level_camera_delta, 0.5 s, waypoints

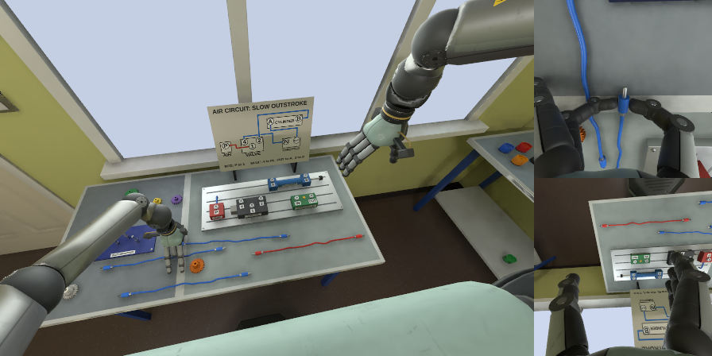R 276 429 393, 0 100 0, -98 0 -18, 126, tips 0 -75 145, 23 74 147, 0 74 147, -23 74 147. L -344 844 321, 0 100 -1, -8 1 100, 14, tips 0 17 129, 23 -103 129, 0 -15 131, -23 -101 130. Base. Camera 844, 0 79 62, 100 0 0

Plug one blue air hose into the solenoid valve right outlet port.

R500500500500500500500 L500492499500500500486t500487492i500507506m500522486r500507506 B500500500
